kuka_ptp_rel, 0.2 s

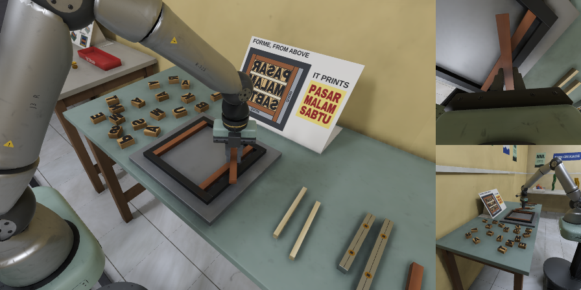R joints 11 30 -7 104 4 46 -58, 529 -143 81, 0 0 -100, 62 -79 0, 19. Torso joints 486. Base. Camera 112 -466 587, 55 51 -66, 67 -74 -1

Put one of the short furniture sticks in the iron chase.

PTP_REL {A1 -1.72, A2 1.72, A3 3.34, A4 -3.46, A5 -2.29, A6 1.42, A7 -8.20}
GRIP(8.8)
